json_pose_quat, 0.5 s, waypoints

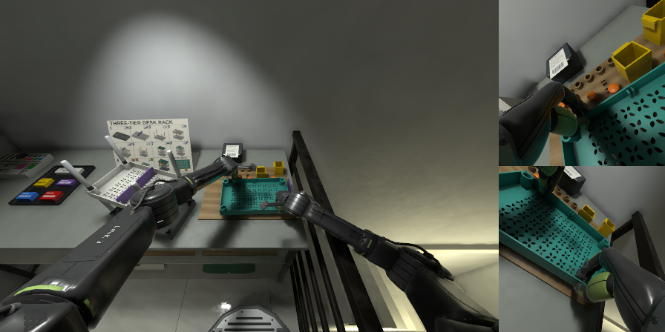R 506 -132 55, 0 0 -100, 100 3 0, 0, tips 15 39 124, 23 52 125, 6 52 125, -10 40 61, -21 40 55. L 682 75 54, 0 0 -100, -100 -4 0, 0, tips 15 -38 124, 24 -52 125, 6 -52 124, -9 -40 59, -21 -40 54. Base. Head 0 43. Camera 108 -1 688, 73 0 -68, 0 -100 0
{"right": {"position": [0.506, -0.132, 0.055], "rotation": [0.001, 0.697, 0.717, 0.002], "gripper": 0.000, "thumb": [0.015, 0.039, 0.124], "index": [0.023, 0.052, 0.125], "middle": [0.006, 0.052, 0.125], "ring": [-0.010, 0.040, 0.061], "little": [-0.021, 0.040, 0.055]}, "left": {"position": [0.682, 0.075, 0.054], "rotation": [0.002, -0.720, 0.694, 0.000], "gripper": 0.000, "thumb": [0.015, -0.038, 0.124], "index": [0.024, -0.052, 0.125], "middle": [0.006, -0.052, 0.124], "ring": [-0.009, -0.040, 0.059], "little": [-0.021, -0.040, 0.054]}, "base": [0.000, 0.000, 0.000], "head": [0.000, 0.749]}

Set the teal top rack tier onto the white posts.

{"right": {"position": [0.505, -0.130, 0.158], "rotation": [0.000, 0.697, 0.717, 0.001], "thumb": [0.016, 0.051, 0.119], "index": [0.022, 0.046, 0.123], "middle": [0.006, 0.046, 0.122], "ring": [-0.010, 0.041, 0.058], "little": [-0.021, 0.041, 0.052]}, "left": {"position": [0.681, 0.075, 0.159], "rotation": [0.001, -0.720, 0.694, 0.000], "thumb": [0.017, -0.051, 0.119], "index": [0.022, -0.045, 0.123], "middle": [0.005, -0.046, 0.122], "ring": [-0.010, -0.041, 0.057], "little": [-0.021, -0.042, 0.051]}, "head": [0.002, 0.749]}
